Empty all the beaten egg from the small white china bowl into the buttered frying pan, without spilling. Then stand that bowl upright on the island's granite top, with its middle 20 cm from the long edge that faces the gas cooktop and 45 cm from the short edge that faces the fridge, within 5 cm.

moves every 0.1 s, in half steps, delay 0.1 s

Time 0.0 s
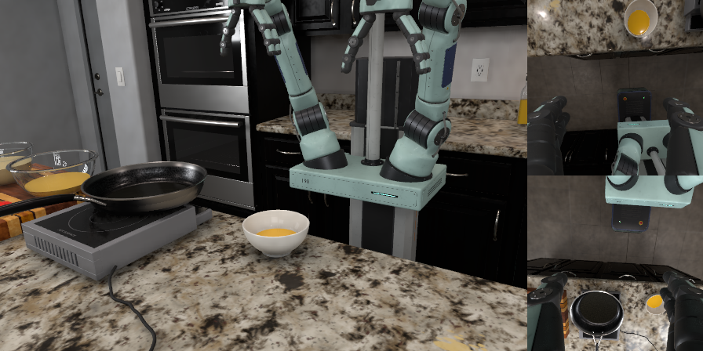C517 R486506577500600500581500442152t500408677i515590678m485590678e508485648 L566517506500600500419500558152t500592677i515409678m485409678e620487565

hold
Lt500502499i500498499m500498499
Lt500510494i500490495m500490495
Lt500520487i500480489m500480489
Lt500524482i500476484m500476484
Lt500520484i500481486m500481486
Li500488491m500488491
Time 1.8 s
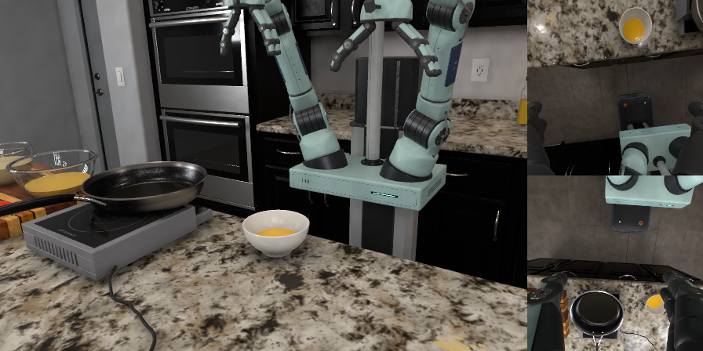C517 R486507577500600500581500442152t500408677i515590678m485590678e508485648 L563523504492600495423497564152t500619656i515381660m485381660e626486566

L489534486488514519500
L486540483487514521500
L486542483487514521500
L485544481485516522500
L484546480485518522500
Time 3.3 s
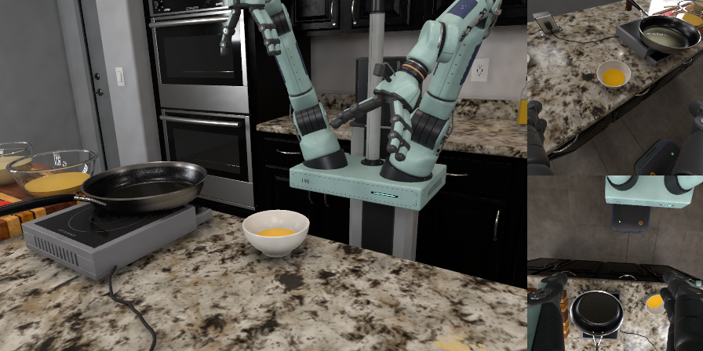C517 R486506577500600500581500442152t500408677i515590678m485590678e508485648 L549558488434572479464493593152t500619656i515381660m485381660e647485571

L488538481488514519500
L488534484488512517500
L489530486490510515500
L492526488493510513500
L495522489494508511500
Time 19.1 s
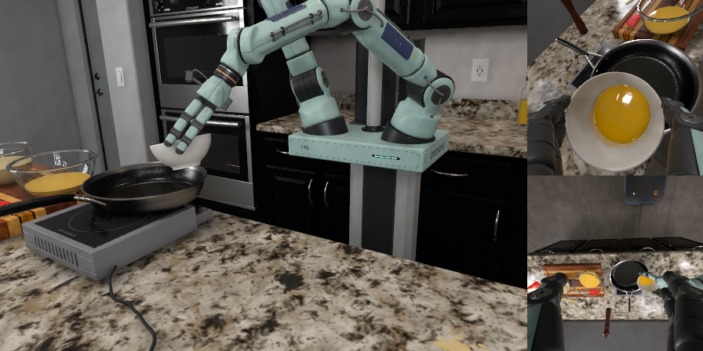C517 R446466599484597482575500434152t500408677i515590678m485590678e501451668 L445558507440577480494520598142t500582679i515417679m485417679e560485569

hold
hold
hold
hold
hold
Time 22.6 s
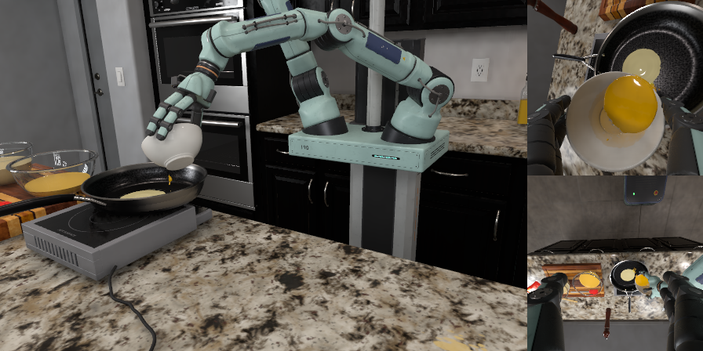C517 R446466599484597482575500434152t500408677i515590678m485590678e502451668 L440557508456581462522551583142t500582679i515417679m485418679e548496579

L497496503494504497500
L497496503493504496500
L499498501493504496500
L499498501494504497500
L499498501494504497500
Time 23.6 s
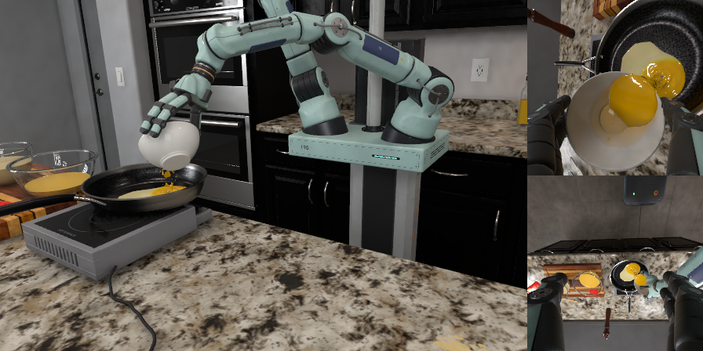C517 R446466599484597482575500434152t500408677i515590678m485590678e502451668 L438558508457579457531558575142t500582679i515417679m485418679e546498581

L498498504493502496500
L497500503493502496500
L497498503493504498500
L499496501493504498500
L500498503494504497500
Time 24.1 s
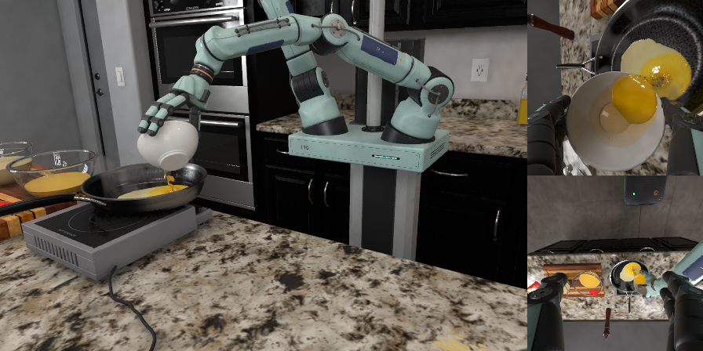C517 R446466599484597482575500434152t500408677i515590678m485590678e502451668 L437558509458578453535561571142t500582679i515417679m485418679e545499583

L498498504494504497500
L497498503493504498500
L497498503493504498500
L497498506494504497500
L497498506493504496500
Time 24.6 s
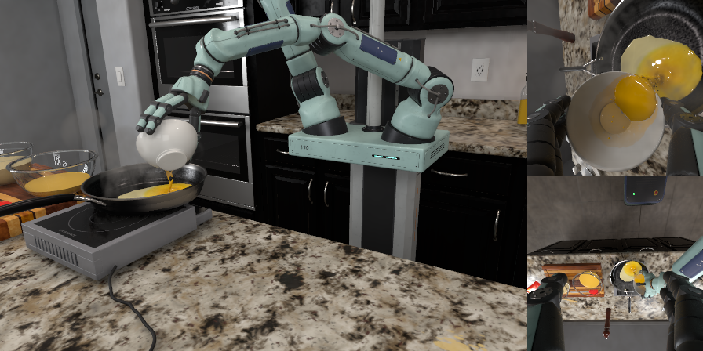C517 R446466599484597482575500434152t500408677i515590678m485590678e502451668 L436558509458576451539564566142t500582679i515417679m485418679e544499585

L497498503
L499498501496502498500
hold
hold
hold
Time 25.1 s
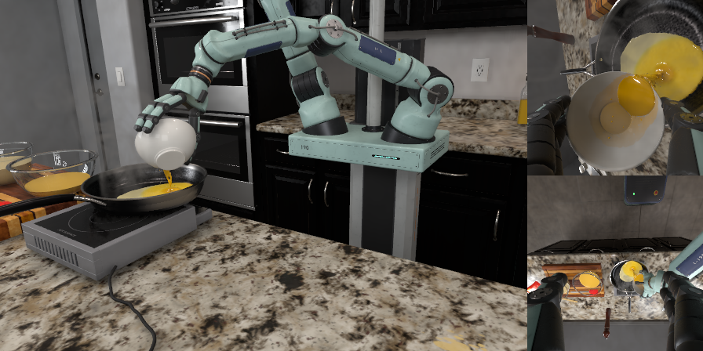C517 R446466599484597482575500434152t500408677i515590678m485590678e502451668 L436558510458575449542566562142t500582679i515417679m485418679e544500586

hold
hold
hold
hold
hold
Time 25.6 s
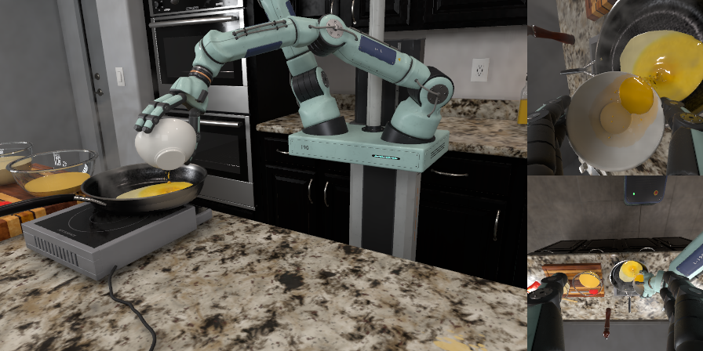C517 R446466599484597482575500434152t500408677i515590678m485590678e502451668 L436558510458575449542566562142t500582679i515417679m485418679e544500586

L500498503497502500500
L497498503493502498500
L496496504492504497500
L497498506493504498500
L498496504493504498500
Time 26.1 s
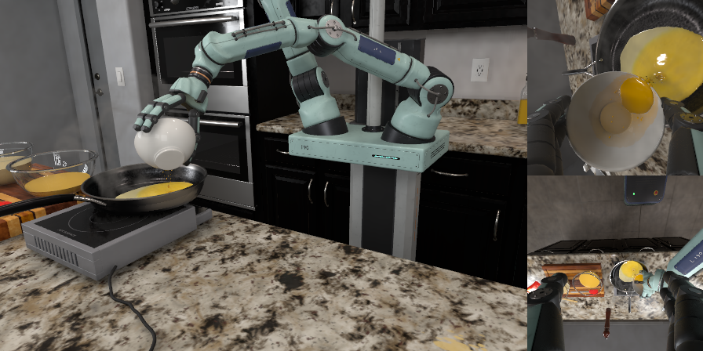C517 R446466599484597482575500434152t500408677i515590678m485590678e502451668 L435558510458574447544567559142t500582679i515417679m485418679e543500587

L498498504492504497500
L496498504492504497500
L496500504493504498500
L498498504493504498500
L498498504492504497500
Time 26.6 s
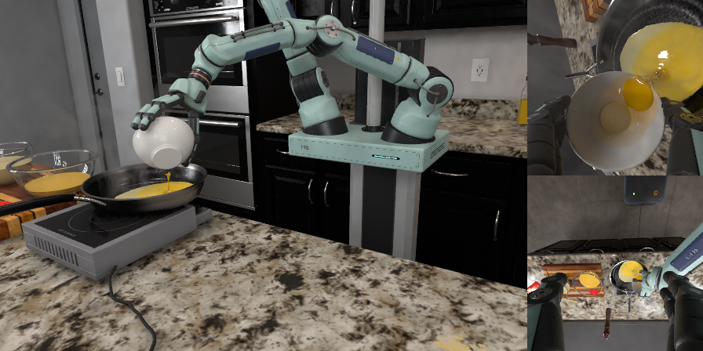C517 R446466599484597482575500434152t500408677i515590678m485590678e502451668 L434558511457571444547570553142t500582679i515417679m485418679e543500590

L497496506492504497500
L496498504492504497500
L497500503493504498500
L498500504493504498500
L497498506493502498500
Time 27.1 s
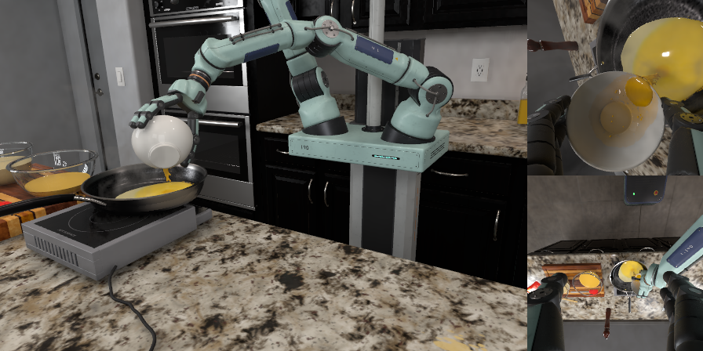C517 R446466599484597482575500434152t500408677i515590678m485590678e502451668 L433558512457568441551572546142t500582679i515417679m485418679e542500593

L496498507492504497500
L497498506490504498500
L498496504492502500500
L498498504493502498500
L497496506492504497500
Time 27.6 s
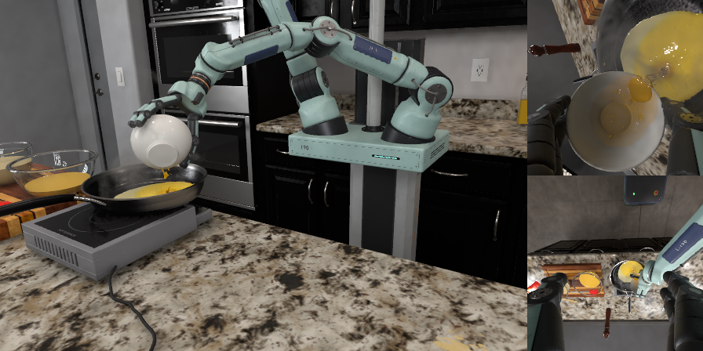C517 R446466599484597482575500434152t500408677i515590678m485590678e502451668 L432558513456565438553575540142t500582678i515417679m485418679e541501596

L497496506492504497500
L498496507492502500500
L498498504492502500500
L498498504492502497500
L498496504492504497500
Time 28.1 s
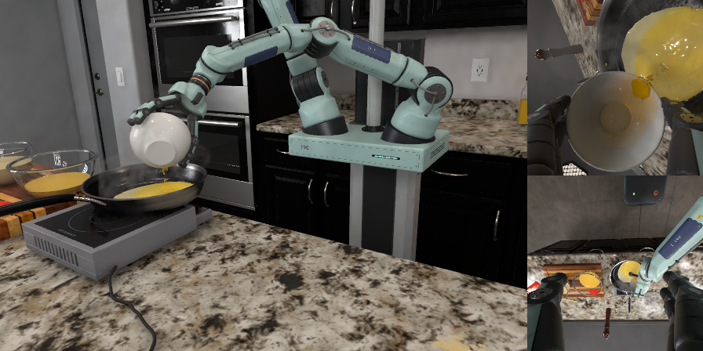C517 R446466599484597482575500434152t500408677i515590678m485590678e502451668 L431558514455561435556576533142t500582678i515417679m485418679e540501600

L498496507492504500500
L498496507492504500500
L498496507490504498500
L497496506489504497500
L498498507489504497500
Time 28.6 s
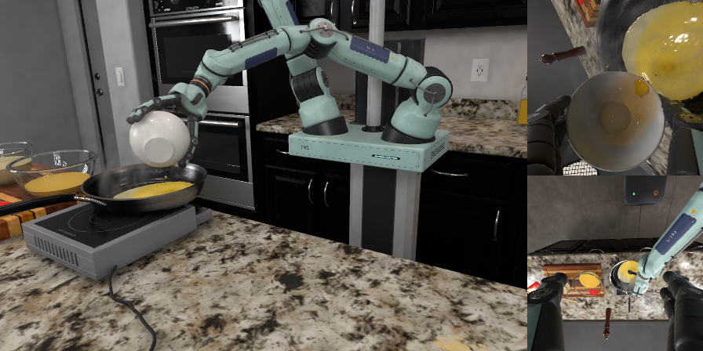C517 R446466599484597482575500434152t500408677i515590678m485590678e502451668 L430557516454557432558578525142t500582678i515417679m485418679e540502604

L497498508487504498500
L495498510486504500500
L495498510484504498500
L498498510483504497500
L497498511482504498500
